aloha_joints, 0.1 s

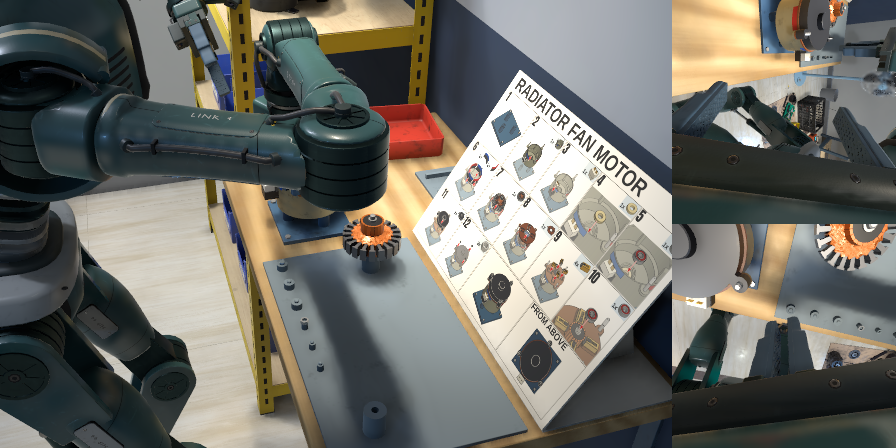R joints 90 32 -91 122 -91 88 -118, 345 -77 143, 0 1 -100, 46 -89 -1, 9. L joints 127 113 -131 134 -59 63 -173, 289 247 178, 19 -79 -59, -24 -62 75, 110. Torso joints 431. Base. Camera 139 -965 711, 24 78 -57, 96 -29 1
[2.224, 1.980, -2.294, 2.337, -1.036, 1.107, -3.012, 1.00, 1.575, 0.566, -1.592, 2.132, -1.582, 1.544, -2.052, 0.09, 0.431, 0.000, 0.000, 0.000]

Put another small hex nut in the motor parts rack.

[2.224, 1.979, -2.293, 2.338, -1.037, 1.106, -3.011, 1.00, 1.554, 0.708, -1.611, 2.210, -1.614, 1.541, -1.993, 0.06, 0.431, 0.000, 0.000, 0.000]
